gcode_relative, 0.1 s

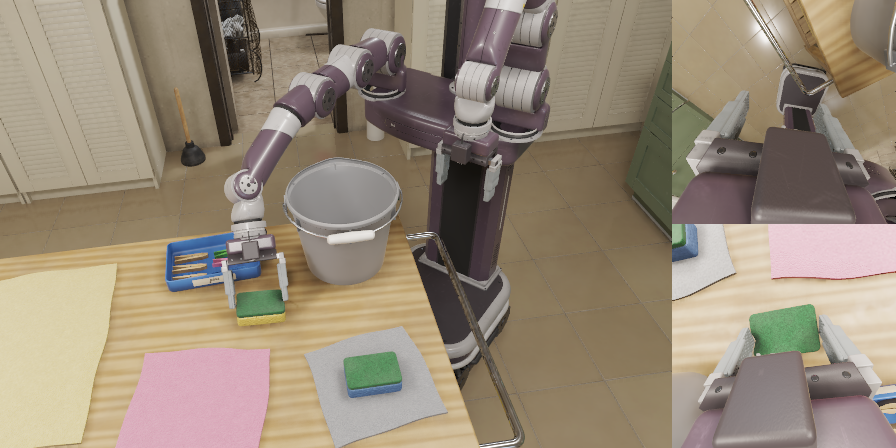R 739 -26 839, 45 48 -75, 72 -69 0, 94. L 355 213 980, 0 0 -100, 0 -100 0, 94. Camera 1236 605 1658, -59 -50 -63, -61 79 -5

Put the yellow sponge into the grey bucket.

T1 G91 G1 X0.2 Y0.1 Z-3.6
